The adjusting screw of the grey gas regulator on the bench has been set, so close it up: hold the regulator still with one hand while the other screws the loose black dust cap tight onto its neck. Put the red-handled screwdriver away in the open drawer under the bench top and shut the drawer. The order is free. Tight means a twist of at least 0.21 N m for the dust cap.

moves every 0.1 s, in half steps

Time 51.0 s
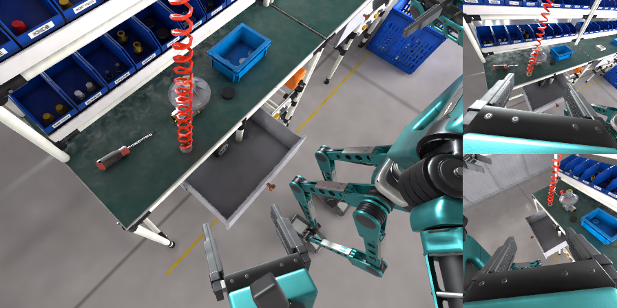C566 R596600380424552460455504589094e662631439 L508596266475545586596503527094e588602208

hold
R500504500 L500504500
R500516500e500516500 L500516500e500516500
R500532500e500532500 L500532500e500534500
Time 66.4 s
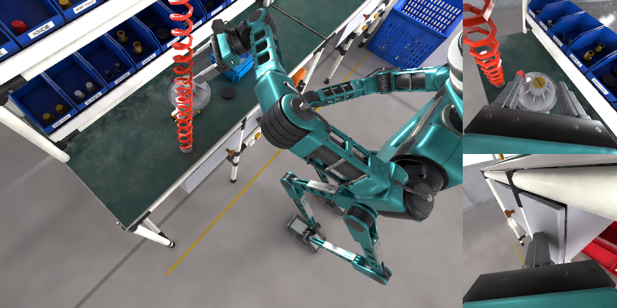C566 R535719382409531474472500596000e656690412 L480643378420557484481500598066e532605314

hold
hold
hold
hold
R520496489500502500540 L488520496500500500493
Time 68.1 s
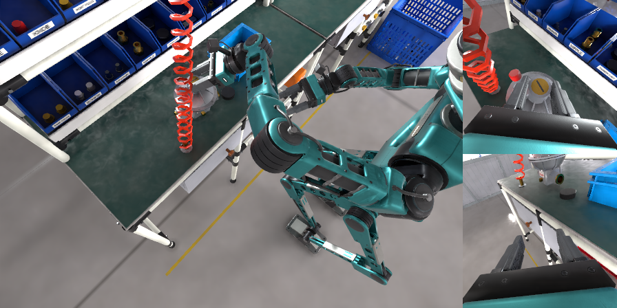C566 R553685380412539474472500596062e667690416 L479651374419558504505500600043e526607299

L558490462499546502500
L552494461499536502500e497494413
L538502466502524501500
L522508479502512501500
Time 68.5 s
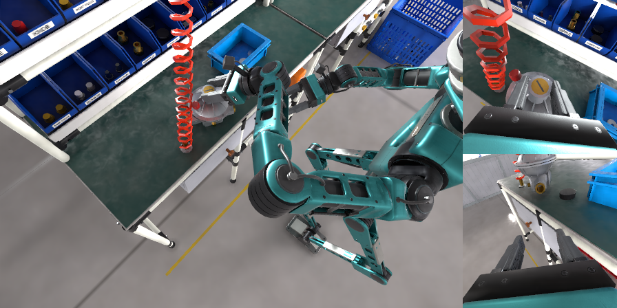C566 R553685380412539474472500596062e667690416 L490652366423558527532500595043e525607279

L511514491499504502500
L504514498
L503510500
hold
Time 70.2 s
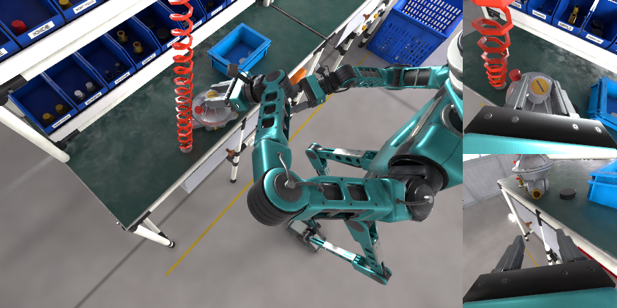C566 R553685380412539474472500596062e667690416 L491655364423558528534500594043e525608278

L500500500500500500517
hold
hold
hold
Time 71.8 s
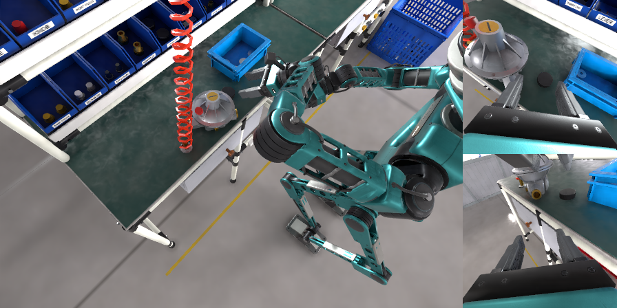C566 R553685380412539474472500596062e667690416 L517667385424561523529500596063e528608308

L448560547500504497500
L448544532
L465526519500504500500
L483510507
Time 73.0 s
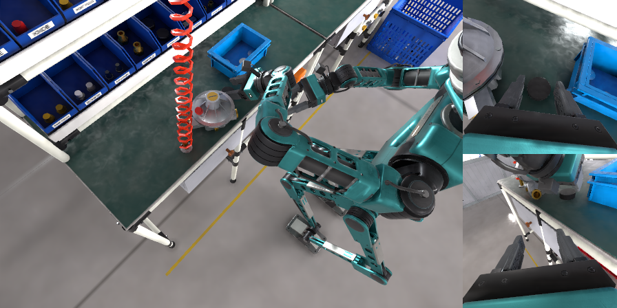C566 R553685380412539474472500596062e667690416 L505682392428562531539500592057e527619310

L491522503
L492520504500502500500e501506506
L492518504500502500460
L495510504500500500460
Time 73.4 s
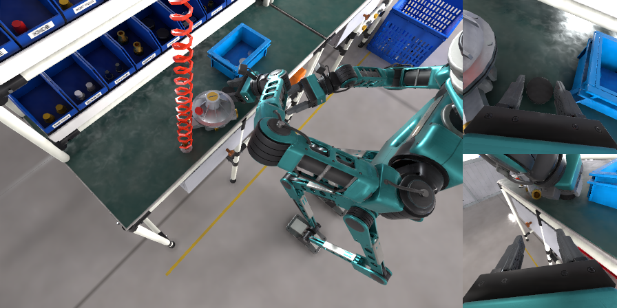C566 R553685380412539474472500596062e667689416 L503686393428562531540500592057e527621311

L500504500500500500460
L500500500500500500460
L500500500500500500490
L500500500500500500490
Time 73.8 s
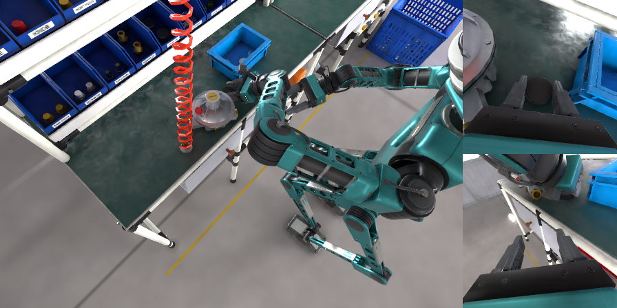C566 R553685380412539474472500596062e667689416 L503686393428562531540500592049e527621311

L500496500500500500490
L500474500
L500448500
L500420500
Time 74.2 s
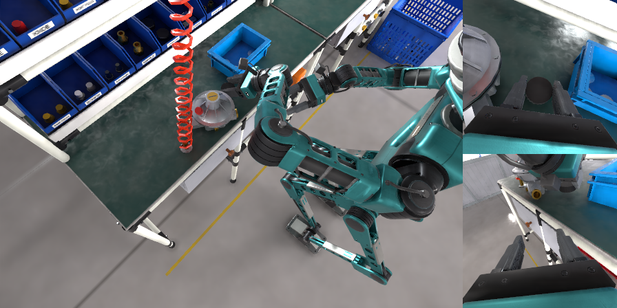C566 R553685380412539474472500596062e667689416 L503678393428562531540500592049e527619310

L500404497500496500500e506448485
L498400489500482500500e514446498
L496410478500468500500e518454510
R500500500 L496436471500456500500
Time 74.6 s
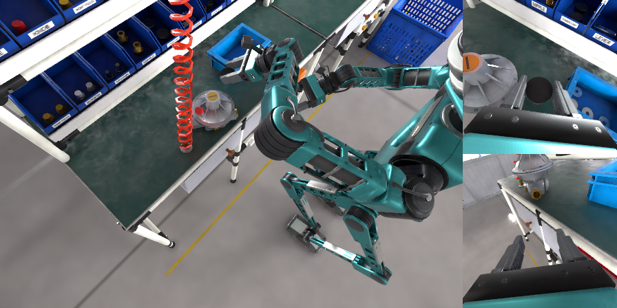C566 R553685380412539474472500596062e667690416 L502658390424562519524500597049e529608309

L495462465500448500500
L496476463500444500500
R496500499 L498478464500444500500
R473496493 L499480463499444502500e524494539
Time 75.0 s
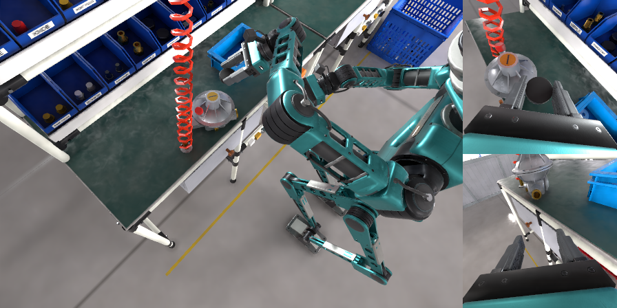C566 R552685380412539474472500596062e667690415 L502652382423562486481500598049e533606317

R446490487 L499480463499444502500e531480539
R419486480 L501478464500446500500e535474537
R402482476 L504478466500448500500e530484533
R397482472 L502484472500456500500e523492526
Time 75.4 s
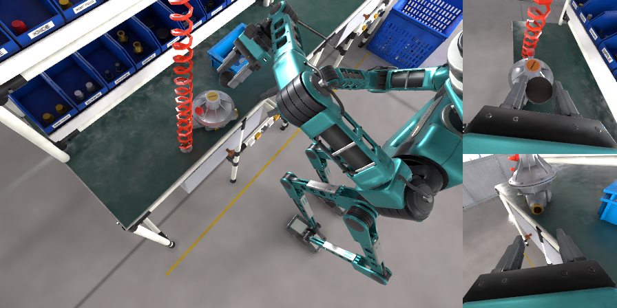C566 R533682375412539474472500596062e650689411 L502648374435562456444500583049e540602325

R403482474 L502486480500466500500e520492521
R423486481 L501492488500482500500e512496511
R446490487
R471494492
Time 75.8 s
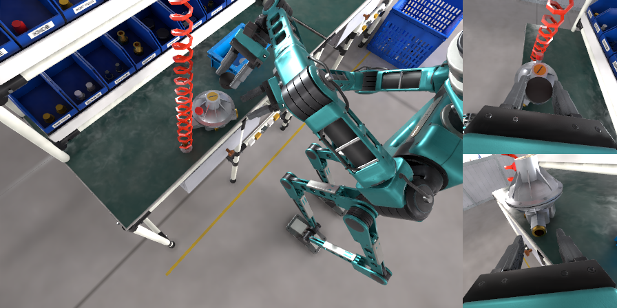C566 R519680371412539474472500596062e633684406 L502646372441562449435500576049e542601327

L500500500
hold
L500500500
R496502499
R482512495498500499500
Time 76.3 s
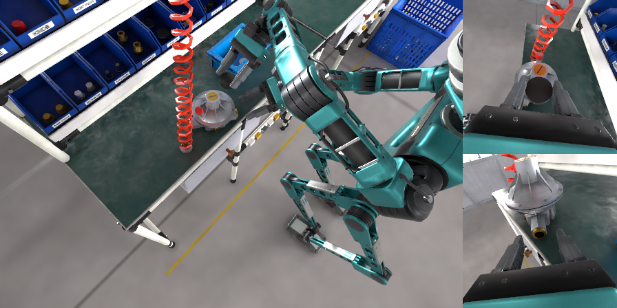C566 R517680371412539474472500596062e632684405 L502646372440562449435500576049e542601327

R468522487
R465522488
R469518488
R472516491
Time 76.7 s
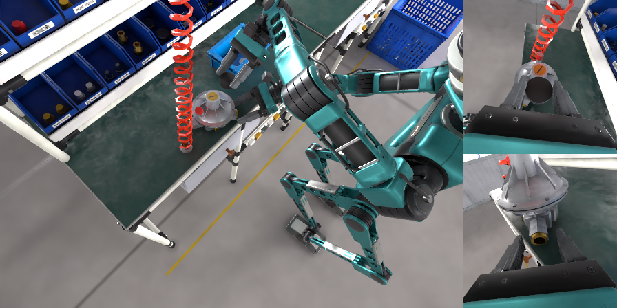C566 R511684368412539474472500596062e627682401 L502646372440562449435500576049e542601327

R476512493
R485506497
R496502499
hold
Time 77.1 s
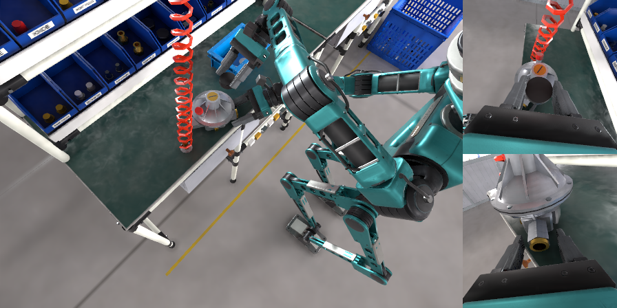C566 R507686367412539474472500596062e625681399 L502646372440562449435500576049e542601327

R500500500500500500460
R500500500500500500460
R500500500500500500460
R500500500500500500460
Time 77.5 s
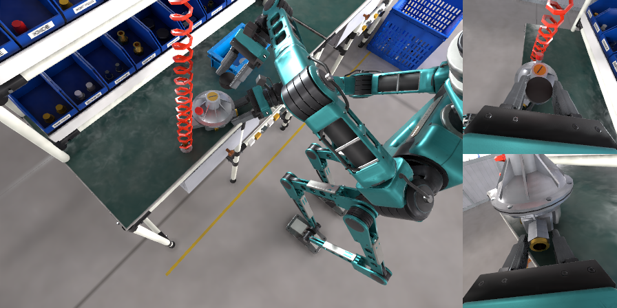C566 R507686367412539474472500596041e625681399 L502646372440562449435500576049e542601327

R500500500500500500460
R500500500500500500461
hold
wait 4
L484502484
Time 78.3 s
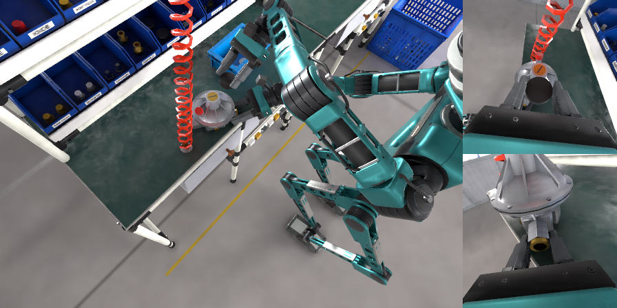C566 R507686367412539474472500596039e625681399 L502646372440562449435500576049e542601327

L467502470
L460502463
L461504465
L468506473
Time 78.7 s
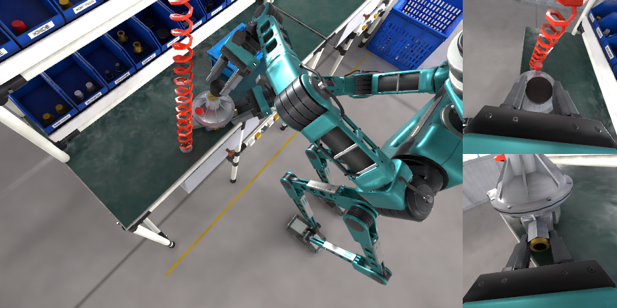C566 R507686367412539474472500596039e625681399 L495647365440562449435500576049e538600321

L479506481
L490508490
L495512497
hold
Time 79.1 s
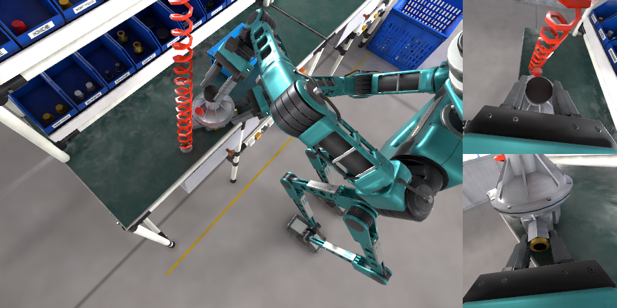C566 R507686367412539474472500596039e625681399 L491649362440562449435500576049e536601318

hold
hold
L501502498
L501506498
L500510500
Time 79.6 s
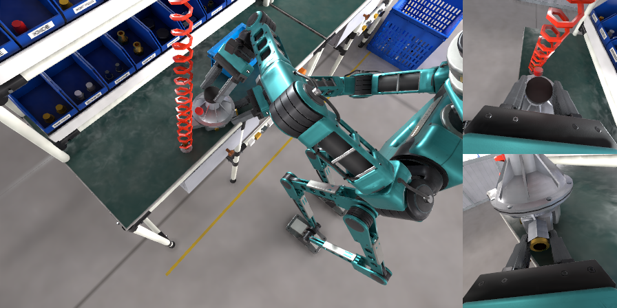C566 R507686367412539474472500596039e625681399 L491650362440562449435500576049e536601318

L500512500
L500512500
L500510500
L500510500
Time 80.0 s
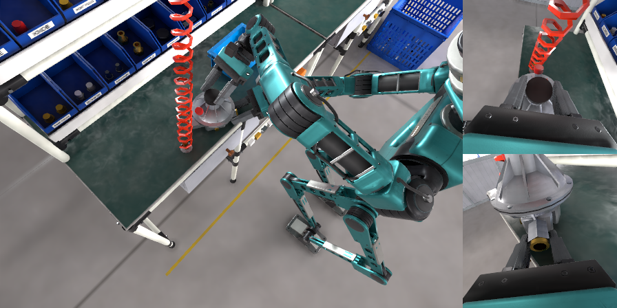C566 R507686367412539474472500596039e625681399 L491652362440562449435500576049e536603319

L500508500
L500510500
hold
L500500500
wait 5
L500502500500510500500
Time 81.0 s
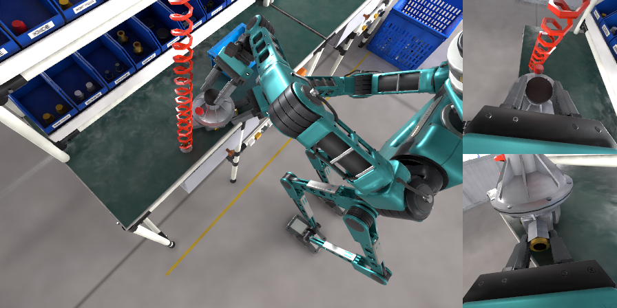C566 R507686367412539474472500596039e625681399 L491652362440562449436500576049e536603319

L499504502500522500500
L499504502500536500500
L499504504500544500500
L498504503500550500500
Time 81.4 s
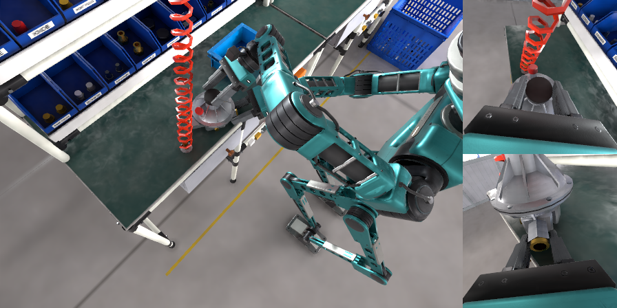C566 R507686367412539474472500596039e625681399 L491652362428562468460500592049e533599311

L499504504500556500500
L499504504500558500500
L499504504501558498500
L501504506501558498500
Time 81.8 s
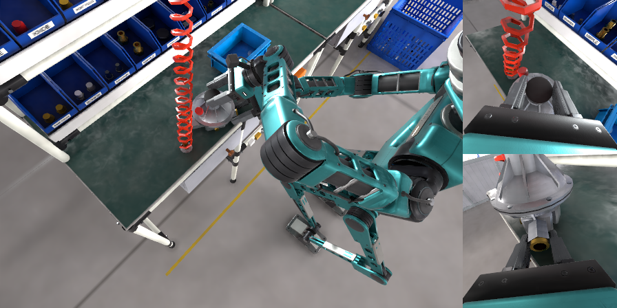C566 R507686367412539474472500596039e625681399 L491653363421562498497500600049e530597294

L501504506500556500500e481526416
L501504506501558498500
L503504507501558498500
L503504507500558500500
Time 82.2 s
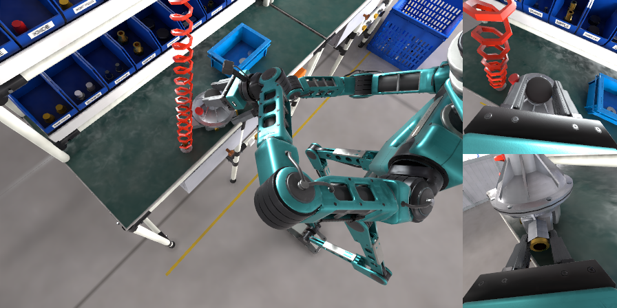C566 R507686367412539474472500596039e625681399 L491653364429562535544500590049e527602276

L504504505501558498500e499542424
L504504505501550498500
L504504505500542500500
L502504504500532500500
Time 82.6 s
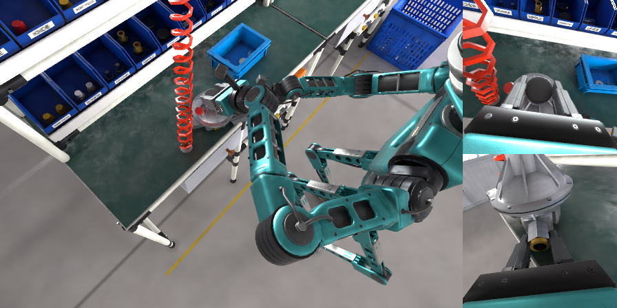C566 R507686367412540474472500596039e625681399 L492653365446561557572500569049e527609262

L503504502501524498515
L502504501500514497511
hold
L499500502500500500500
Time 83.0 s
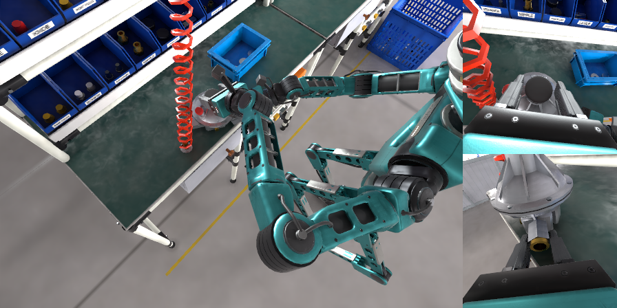C566 R507686367412540474472500596039e625681399 L492653365451562561578500563060e528611259

L499500502502498501500
L498500499500484500500
L500498497498468499500
L497498498500452500500
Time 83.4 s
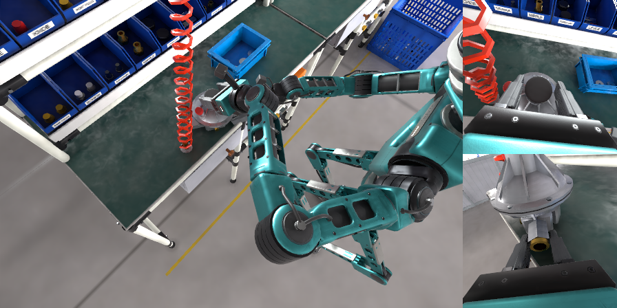C566 R507686367412540474472500596039e625681399 L492653365442563552566500575060e527609262

L495500497502440501500
L496500495500430500500e496464593
L497500493500424500500
L497498493499422502500
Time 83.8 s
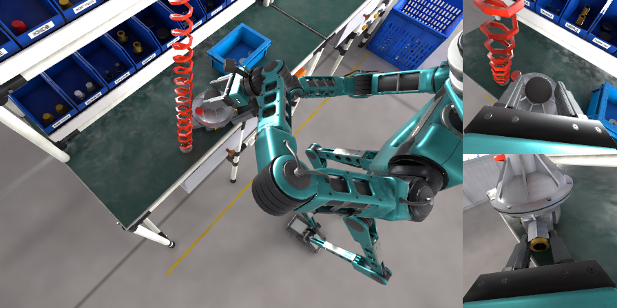C566 R507686367412540474472500596039e625681399 L491653364423562515518499598060e526603281

L499500492500420500500
L503500492500422500500
L503500492500424500500e523504604
L502500494500432500500
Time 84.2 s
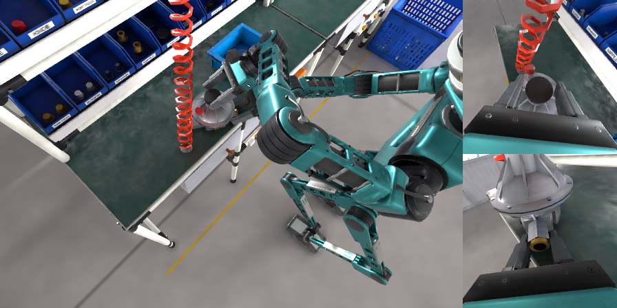C566 R507686367412539474472500596039e625681399 L491653362428562469460499592060e530603305

L503500495500442500500
L502500497498458499500
L501500498500472500460e515506538
L501500498500484500460
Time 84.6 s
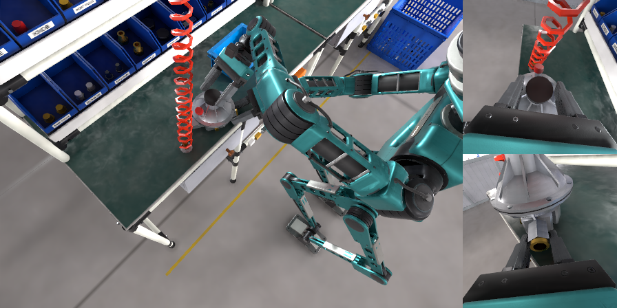C566 R507686367412540474472500596039e625681399 L492653362440562450436500577059e534606317

L500500500500496500460
L500500500500500500460
L500500500500502500490
L500500500500512500490
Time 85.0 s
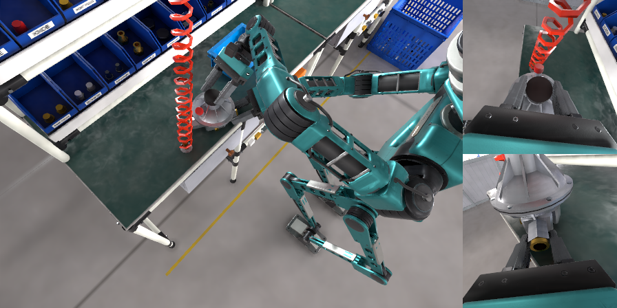C566 R507686367412539474472500596039e625681399 L492653362440562450436500576049e534606318

L499500502500524500490
L499500502500534500500
L498500503500544500500
L498500503500550500500
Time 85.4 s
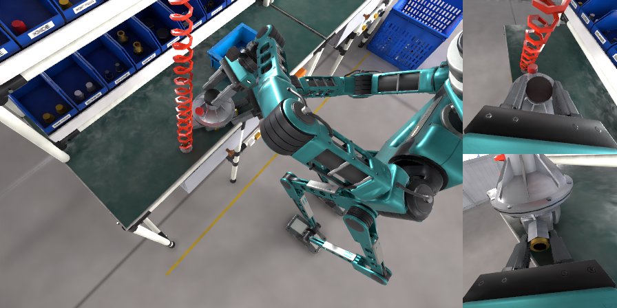C566 R507686367412539474472500596039e625681399 L491653362428562469461500592049e531603309

L497500505500554500500
L497500505500556500500
L498500506500556500500
L498500506500556500500e491498423
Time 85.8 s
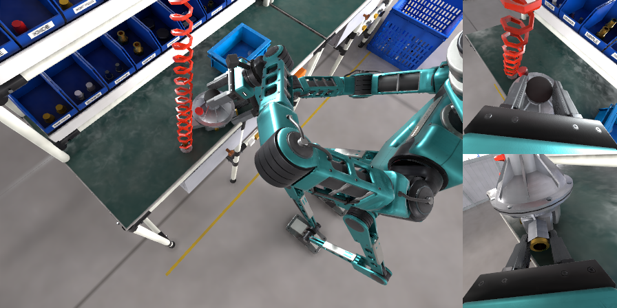C566 R507686367412540474472500596039e625681399 L491653363422562502503500600049e528601293

L500502507500556500500
L501502506500556500500
L501502506500556500500
L501502506500556500500e501522422
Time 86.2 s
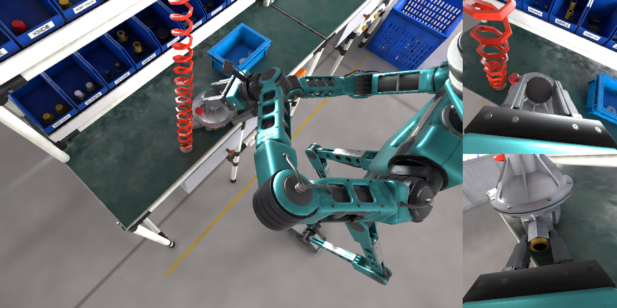C566 R507686367412540474472500596039e625681399 L491653364430562535545500590049e526604275

L503502507500556500500
L504502505500550500500
L502502504500542500500
L502502504500532500500
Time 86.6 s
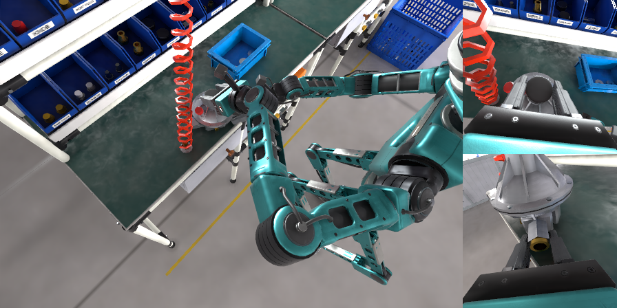C566 R507686367412540474472500596039e625681399 L492653365446562557573500568049e528609262

L502500504500522500514e501518481
L500500503500512500511
hold
hold
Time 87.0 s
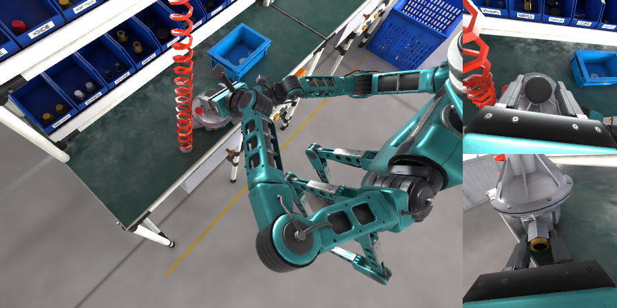C566 R507686367412540474472500596039e625681399 L492653365451562561578500562060e528611259

L498500499500496500500
L498502499500484500500
L498502499500470500500
L497500498500452500500
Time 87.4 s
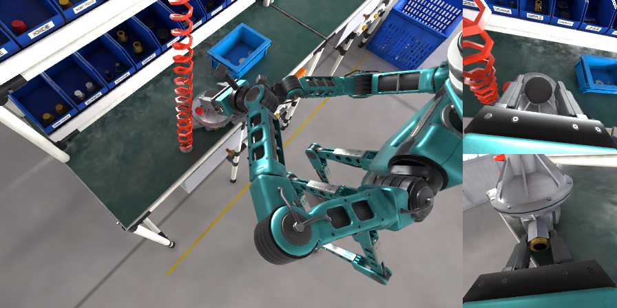C566 R507686367412540474472500596039e625681399 L491653365442562552567500574060e527610262

L496500495500438500500
L496498495500430500500e495466591
L497500493500424500500
L499500492500422500500
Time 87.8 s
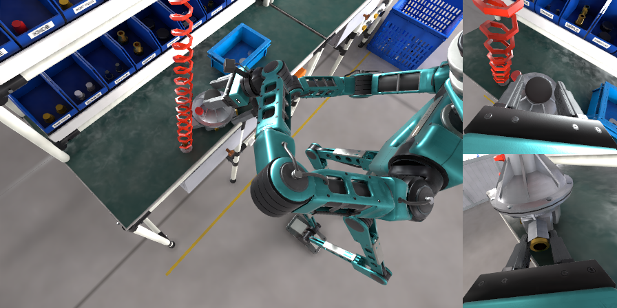C566 R507686367412540474472500596039e625681399 L491653364423562515519500598060e526604281

L500500493500422500500
L500500493500422500500e518494610
L502500494500424500500
L502500494500434500500
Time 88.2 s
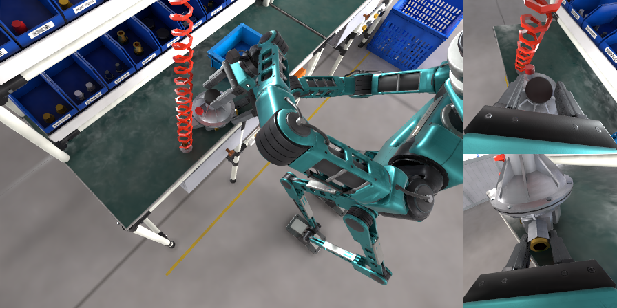C566 R507686367412540474472500596039e625681399 L491653362428562470461499592060e529604304

L503502495498444499500
L503500495498458499500e521506554
L503500500499472502460
L501498498500484503460e512496521
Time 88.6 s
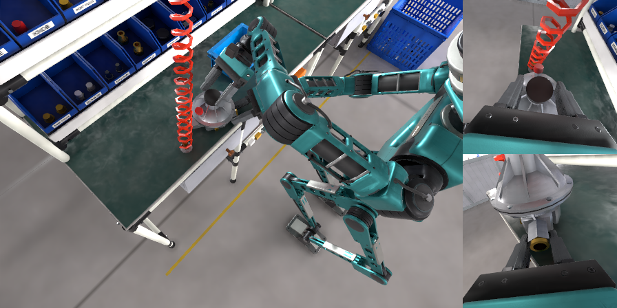C566 R507686367412540474472500596039e625681399 L492653362439562450436500577055e533606317

L500500500500496500460
L498498499500500500460
L500498500500500500490
R499500502 L500498500500500500490
L500498500500502500490
